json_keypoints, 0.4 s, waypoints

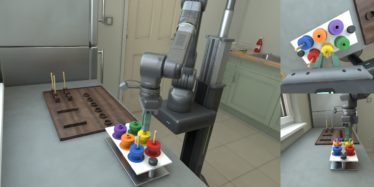R 465 266 130, 0 0 -100, -36 -93 0, 26. Base. Camera 836 800 523, -49 -78 -39, -86 50 9
{"arm": {"points": [464.8, 266.7, 250.4, 473.1, 287.7, 130.3, 456.4, 245.1, 130.4]}, "base": [0.0, 0.0, 0.000]}

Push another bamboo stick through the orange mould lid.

{"arm": {"points": [476.8, 229.8, 310.8, 485.1, 250.8, 190.8, 468.4, 208.1, 190.9]}, "base": [0.1, -0.1, 0.000]}
